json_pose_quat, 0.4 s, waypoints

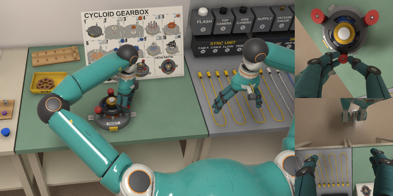R 346 -136 205, 0 0 -100, 0 100 0, 126, tips 0 -75 146, 12 74 147, -12 74 147. L 489 222 90, -3 2 -100, 86 -51 -3, 16, tips 0 17 146, 12 -16 147, -12 -16 147. Base. Camera -420 301 1081, 68 -12 -72, -13 -99 4
{"right": {"position": [0.346, -0.136, 0.205], "rotation": [0.000, 0.000, -1.000, 0.000], "gripper": 0.126, "thumb": [0.000, -0.075, 0.146], "index": [0.012, 0.074, 0.147], "middle": [-0.012, 0.074, 0.147]}, "left": {"position": [0.489, 0.222, 0.090], "rotation": [0.015, -0.870, -0.493, 0.009], "gripper": 0.016, "thumb": [0.000, 0.017, 0.146], "index": [0.012, -0.016, 0.147], "middle": [-0.012, -0.016, 0.147]}, "base": [0.000, 0.000, 0.000]}

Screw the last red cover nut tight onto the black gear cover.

{"left": {"position": [0.488, 0.221, 0.090], "rotation": [0.018, -0.999, -0.042, 0.001], "gripper": 0.001, "thumb": [0.000, -0.001, 0.138], "index": [0.012, -0.004, 0.142], "middle": [-0.012, -0.002, 0.142]}}
